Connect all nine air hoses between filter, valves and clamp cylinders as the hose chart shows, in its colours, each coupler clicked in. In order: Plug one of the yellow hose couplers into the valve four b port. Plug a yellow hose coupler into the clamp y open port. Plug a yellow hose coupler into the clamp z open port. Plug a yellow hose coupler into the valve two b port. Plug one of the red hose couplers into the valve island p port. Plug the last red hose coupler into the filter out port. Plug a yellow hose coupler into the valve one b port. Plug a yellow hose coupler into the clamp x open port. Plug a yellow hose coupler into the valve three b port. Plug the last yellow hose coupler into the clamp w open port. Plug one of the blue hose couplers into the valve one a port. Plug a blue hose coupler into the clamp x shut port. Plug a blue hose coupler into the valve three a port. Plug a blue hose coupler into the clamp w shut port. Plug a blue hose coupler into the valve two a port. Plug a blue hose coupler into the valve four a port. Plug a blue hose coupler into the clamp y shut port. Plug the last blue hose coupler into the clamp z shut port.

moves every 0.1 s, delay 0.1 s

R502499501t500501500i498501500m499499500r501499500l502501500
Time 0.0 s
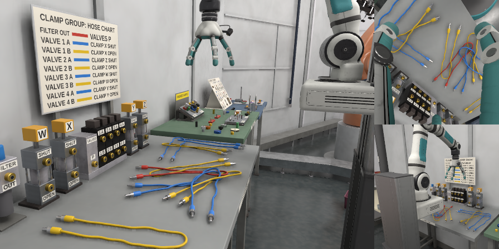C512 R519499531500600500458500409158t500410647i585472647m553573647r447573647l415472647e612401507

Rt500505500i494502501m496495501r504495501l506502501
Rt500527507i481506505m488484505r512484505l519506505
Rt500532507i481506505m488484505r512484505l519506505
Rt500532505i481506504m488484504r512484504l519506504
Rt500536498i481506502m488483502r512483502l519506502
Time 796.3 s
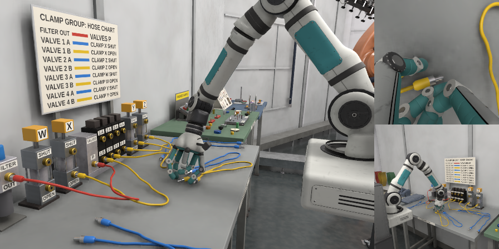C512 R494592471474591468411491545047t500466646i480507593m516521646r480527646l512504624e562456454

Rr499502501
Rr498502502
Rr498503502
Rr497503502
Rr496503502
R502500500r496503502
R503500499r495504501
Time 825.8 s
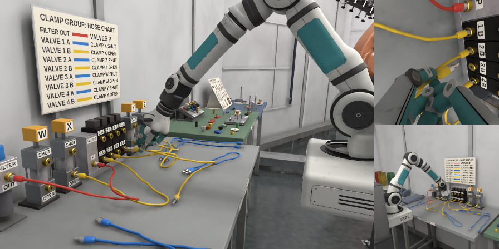C512 R459573493450585513499485599014t500486649i480507593m516521646r495502648l512504624e560455448

R493505518500504500500
R495508518500503500500
R496509517
R496509515500502499500
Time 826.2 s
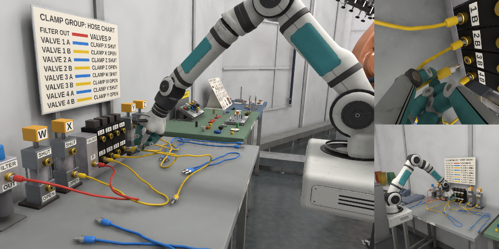C512 R455576502452586516505485599014t500486649i480507593m516521646r495502648l512504624e555460453

R496508511
R495507507
R495507504
R495507503
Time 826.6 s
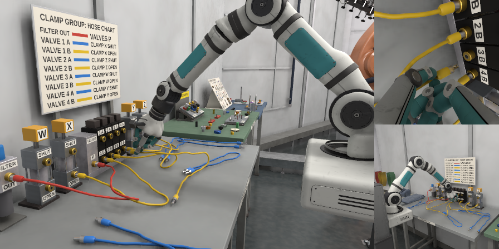C512 R453580506453587516506485599014t500486649i480507593m516521646r495502648l512504624e551464455

R495507502
R496505502
R498503501
R499501501
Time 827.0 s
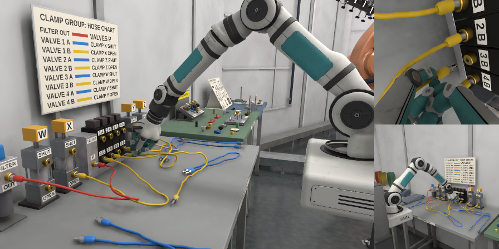C512 R450583507453587516506485599014t500486649i480507593m516521646r495502648l512504624e549466456

R500500500
hold
hold
hold
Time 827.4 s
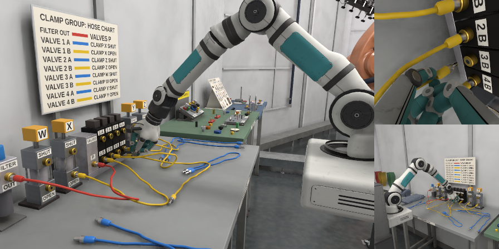C512 R450584507453587516506485599014t500486649i480507593m516521646r495502648l512504624e549466457

hold
hold
R502498501
hold
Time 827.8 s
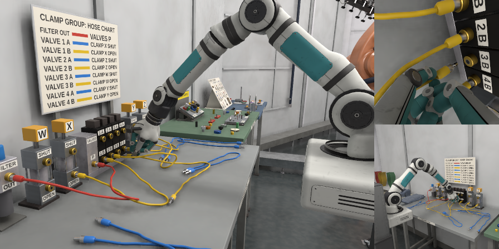C512 R450584507453587516506485599014t500486649i480507593m516521646r495502648l512504624e549466457

hold
hold
R500497500501499502500
R499496500501498503500
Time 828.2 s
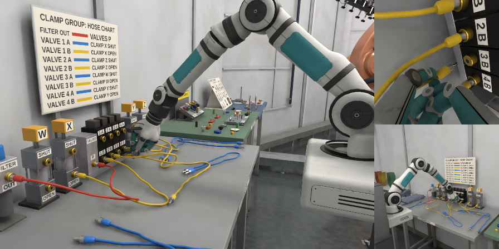C512 R450584508452586516506485599014t500486649i480507593m516521646r495502648l512504624e549466457

R499494501501497504500
R499493502502497505500
R499495502502498504500
R498497502
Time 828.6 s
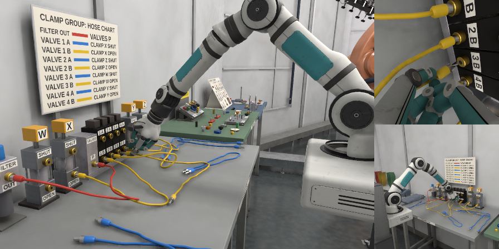C512 R449581508446583517503482598014t500486649i480507593m516521646r495502648l512504624e550465457

hold
hold
hold
R501499501
R500499501
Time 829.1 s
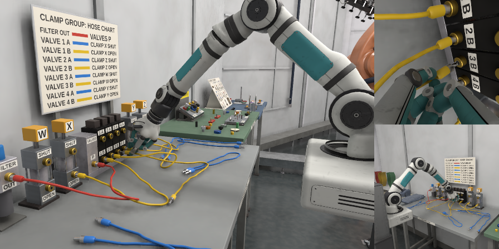C512 R448581508446582517503482598014t500486649i480507593m516521646r495502648l512504624e550465457

R499499501
R499499501
R499499501
R498499501
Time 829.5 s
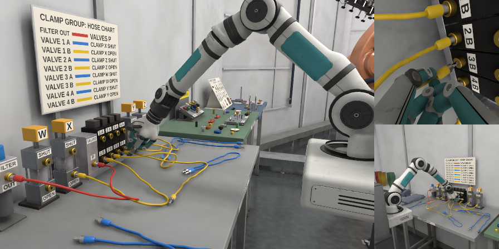C512 R447581509446582516503482598014t500486649i480507593m516521646r495502648l512504624e550466457

R498499501
R499499501
hold
hold
R500499501
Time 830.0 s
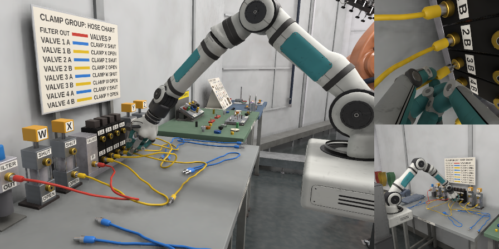C512 R446581509446582516503482598014t500486649i480507593m516521646r495502648l512504624e549467457

R499499501
R498499501
R497500501
R497500502
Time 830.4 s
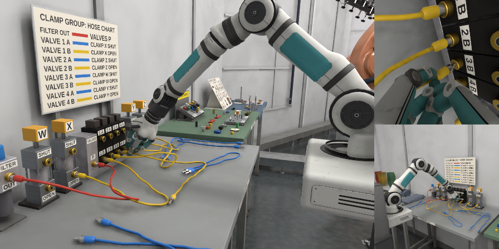C512 R445581509446583516503482598014t500486649i480507593m516521646r495502648l512504624e549467458

R497499502
Rr503494497
hold
hold
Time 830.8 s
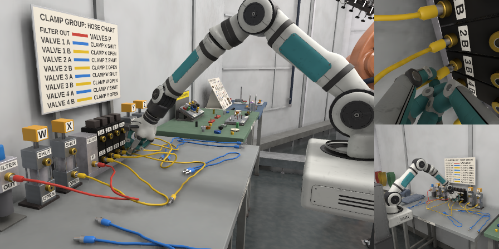C512 R445581510446583516503482598014t500486650i480507593m516521646r495502648l512504624e548468458

R499499501
R498499501
R497499501
R496499501r503494497
R496499502r503493497
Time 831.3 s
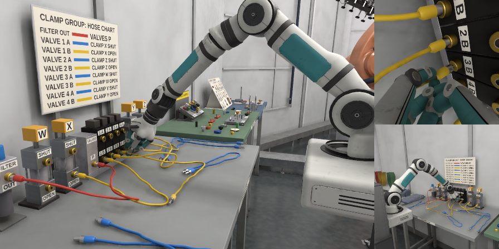C512 R444582510446583516503482598015t500486650i480507593m516521646r494502648l512504624e548468458

R495498502t500510494
Rt500513493
R496499501t500515491r506494496
Rt500516490r506494496
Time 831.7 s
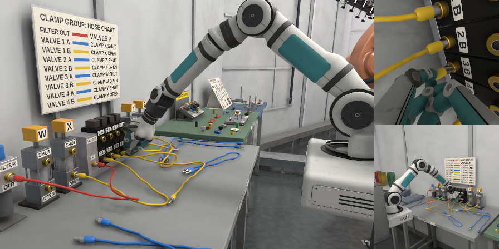C512 R443582510446583516503482598015t500490648i480507593m516521646r489499649l512504624e547469458

R497500502t500516489r505493496
Rt500517489
hold
hold
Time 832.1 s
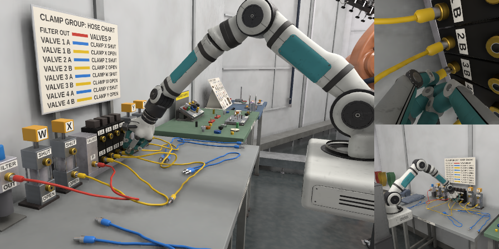C512 R443582510446583516502483598014t500494645i480507593m516521646r487501650l512504624e547469458

Rt500502497r506492495
Rt500496500r505494497
Rt500496501
Rt500499500r497505502
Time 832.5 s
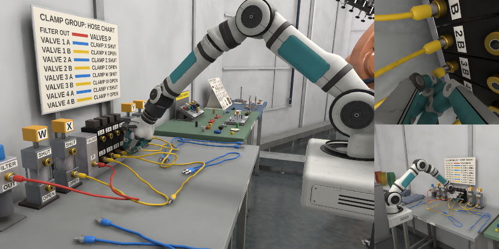C512 R443582511446583516503482598011t500500640i480506593m516521646r487496648l513503624e547469458

Rt500489503i500501501r501510503
Rr505513503
Rt500492501r506515503
Rt500487503r505514503
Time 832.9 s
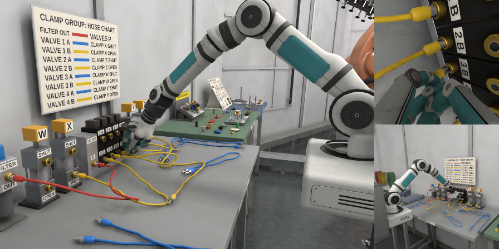C512 R442582511446582517503482598014t500493640i480506592m516521646r489505652l513503624e547469458

Rt500486503r499510503
Rt500486502r490503502
Rt500500498r489502502
Rt500509496r492505502
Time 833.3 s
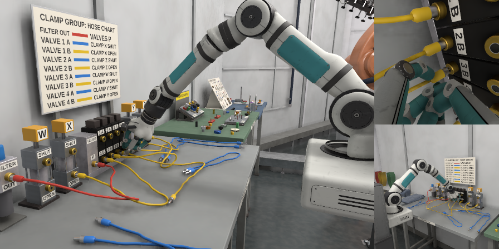C512 R442582511446582517503482598027t500479642i480507593m516521646r489513654l512504624e547469458

Rt500510499r496508502
Rt500500505r498509501
Rt500497506r497508501
Rr496508501
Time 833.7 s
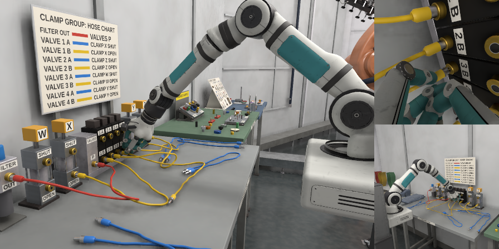C512 R442582511446582517503482598026t500486644i480507593m516521646r486518655l512504624e547469458

Rt500499502
R503499500r495507501
R505499499r495507501
R506498499r495507501
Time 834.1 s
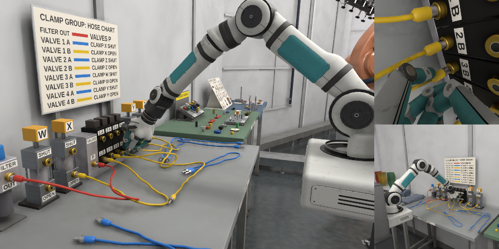C512 R443582510446582517503482598029t500484647i480507593m516521646r485520656l512504624e547469458

R505498499r495507501
R504499499r495507501
R502499500r495507501
Rr495507501
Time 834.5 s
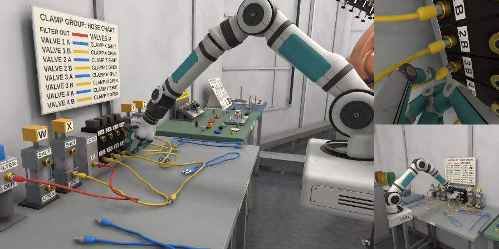C512 R444582510446582517503482598031t500484647i480507593m516521646r483522656l512504624e548468458

Rr495507501
Rr495507501
R502500499499500498500r495507501
R502501498498500496500r495507501
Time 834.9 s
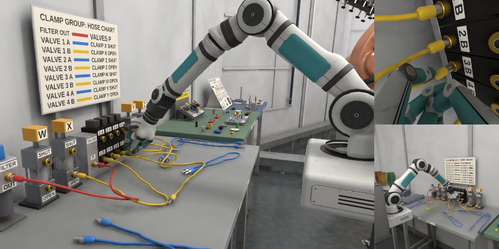C512 R444582510447583516503483598034t500484647i480507593m516521646r480526657l512504624e548468458

R502501498498501495500r495507501
R503501498499501496500r495507500
Rr496506500
R502500500500500499500r496506500
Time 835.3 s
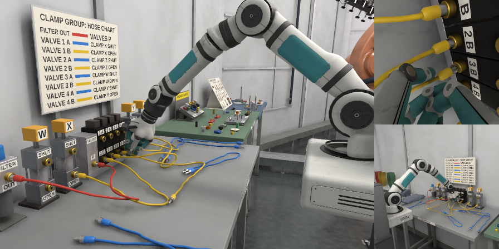C512 R445583509452586515503484599038t500484647i480507593m516521646r477531658l512504624e547469458

Rr496507500
hold
Rr495507500
Rr496505500
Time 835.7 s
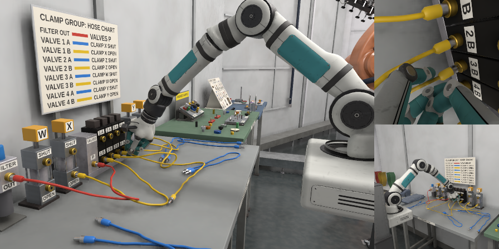C512 R445583509452587515503484599040t500484647i480507593m516521646r476533658l512504624e547469458

hold
Rr497504500
hold
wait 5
R501498500502500499500
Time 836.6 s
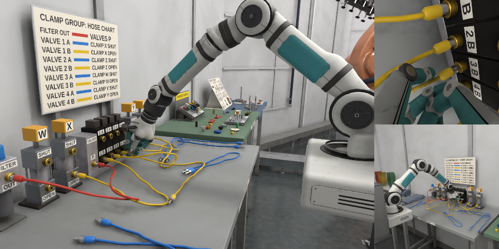C512 R445583509452587515503484599040t500484647i480507593m516521646r475534658l512504624e547469458

R501497499505500498500
R501495498507500498500
R501494498508501498500
R501494498508501497500
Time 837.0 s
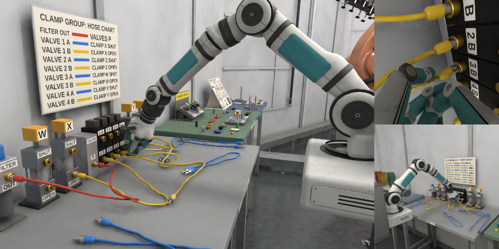C512 R445582509455586523502475597040t500484647i480507593m516521646r474534658l512504624e546468455

R500495499508500497500r499504500
R500495499508500498500
R501495499507500499500r499504500
R501495500504500499500
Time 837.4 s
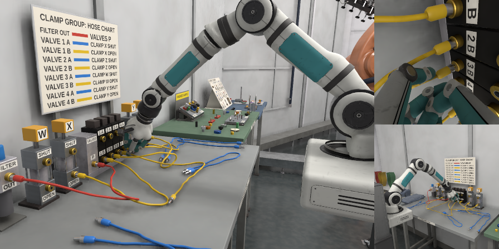C512 R445581508458585532501466594040t500484647i480507593m516521646r473533658l512504624e546467453

hold
R502496500r500505500
hold
Rr498509500
Rr500506500
hold
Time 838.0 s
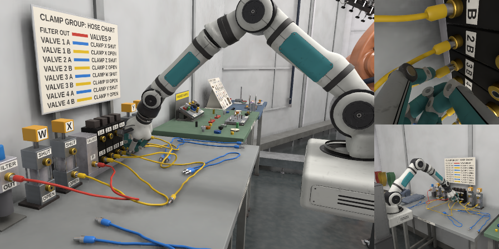C512 R445580508458585533501464593039t500484647i480507593m516521646r473531658l512504624e546467452

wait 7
Rr498509500
hold
hold
Rr498509500
hold
Rr498509500
hold
Rr498509500
hold
Rr498509500
hold
hold
R502495500r498509500
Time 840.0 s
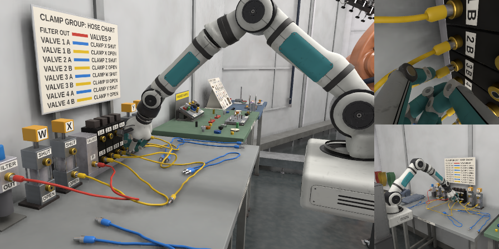C512 R444580508458585533501465593041t500484647i480507593m516521646r472533658l512504624e546467452

R502493499
R502491498
R502490497
R502490497r498509499
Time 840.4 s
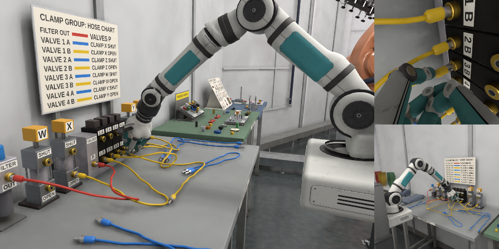C512 R444578507458585533501464593045t500484647i480507593m516521646r470539658l512504624e547466451

R502494498r496508499
R501496498r495507499
R501496498
hold
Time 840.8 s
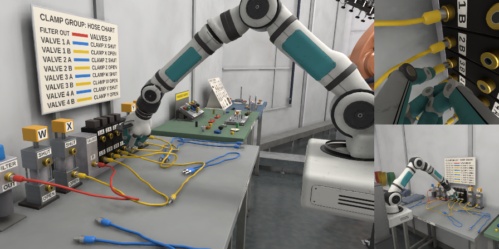C512 R445576506459585533501464593047t500484647i480507593m516521646r469542658l512504624e547465450

R502498500r495507499
Rr495507499
Rr495507499
Rt500502500r495507499
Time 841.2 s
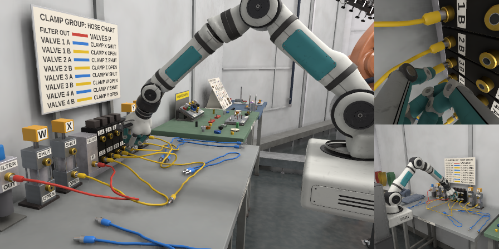C512 R445575506459585534501464593050t500484647i480507593m516521646r466546657l512504624e548465450

hold
Rr510486500
Rr512483501
Rr512483500
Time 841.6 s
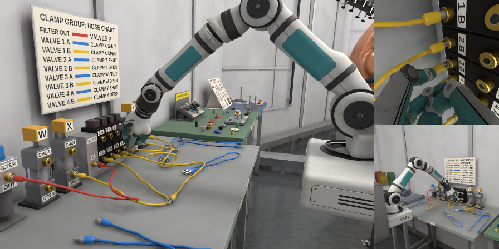C512 R445575506459585533501464593047t500485647i480507593m516521646r469543658l512504624e548465450

Rr509488499
Rr505493499
Rr504494498
Rr503496498
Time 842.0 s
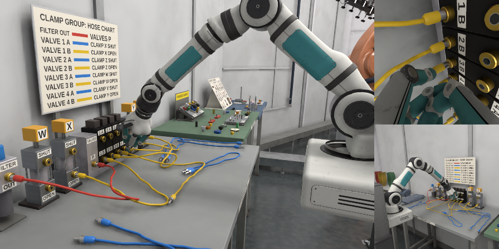C512 R445575506459585533501464593033t500486647i480507593m516521646r480527656l512504624e548465450

Rr503496498
Rr504494497
Rr505494497
Rr505494497
Rr505494496
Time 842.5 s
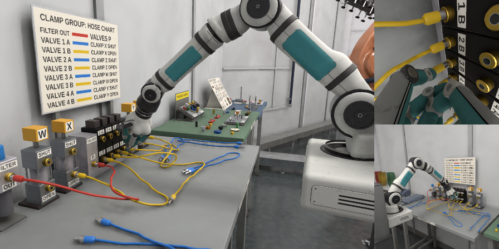C512 R445575506459585533501464593027t500486647i480507593m516521646r485520653l512504624e548465450

Rr504495496
Rr503495496
Rr503496497
hold
hold
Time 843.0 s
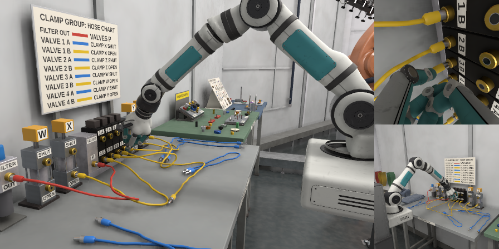C512 R445575506459585533501464593021t500486647i480507593m516521646r491512647l512504624e548465450

hold
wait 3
R501501502
R501503503499500501500
R501504504498500501500
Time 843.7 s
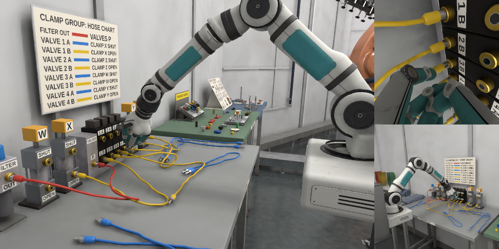C512 R445576506458585533501464593020t500485647i480507593m516521646r492512647l512504624e547465451

R502505505498500501500
R501505505498500501500
R501505505498500501500
R501505504498500501500
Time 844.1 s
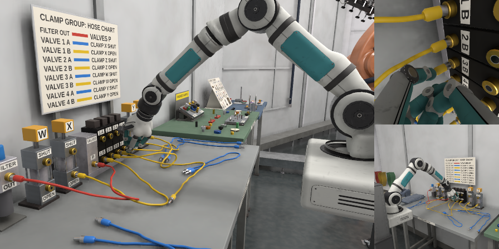C512 R445578508458585531502466594021t500485647i480507593m516521646r492512647l512504624e547466452

R502505503
R502504502
R501504500
R501504500
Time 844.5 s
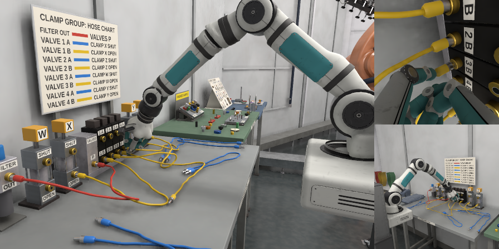C512 R445581509457585530502468595021t500485647i480507593m516521646r492512647l512504624e546468454

R501504500
R501503500
R501502500
R501501500
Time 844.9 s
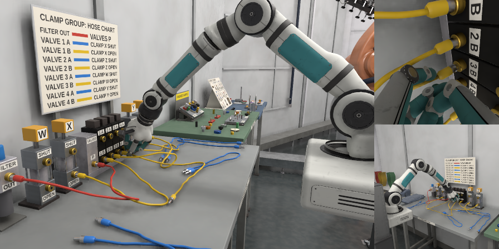C512 R445583509457585530502468595021t500485647i480507593m516521646r492512647l512504624e545469454

hold
hold
hold
Rt500507499r505493498
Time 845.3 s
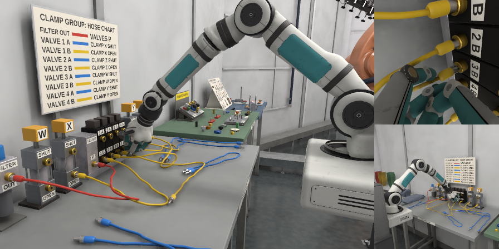C512 R445583509457585530502468595021t500485647i480507593m516521646r492512647l512504624e545469454

hold
hold
Rt500503500
hold
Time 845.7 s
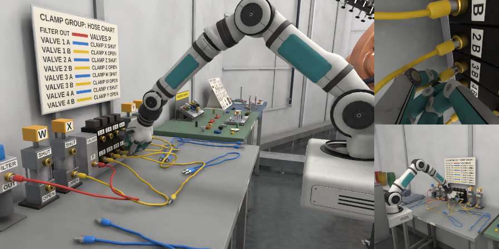C512 R445583509457585530502468595015t500489648i480507593m516521646r495508647l512504624e545469454

Rt500504498
hold
Rt500504497
Rt500505497
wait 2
R500498501
R499498501
R498499501
